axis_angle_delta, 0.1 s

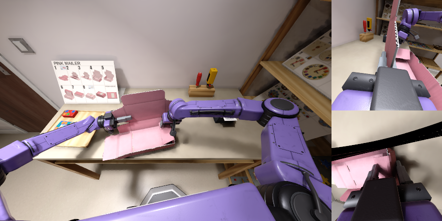R 477 -78 58, 25 23 -94, 1 -97 -24, 51. L 519 122 130, 5 -100 3, -100 -5 -3, 7. Base. Camera 123 -12 618, 64 -11 -76, -17 -99 0

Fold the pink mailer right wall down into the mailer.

right position: 0.0 -0.3 -1.4; rotation: -0.96 0.28 0.05 1.8; gripper: 4.7
left position: 0.3 0.0 -0.1; rotation: 0.94 -0.26 0.20 0.2; gripper: 0.0
base: 0.0 0.0 0.0
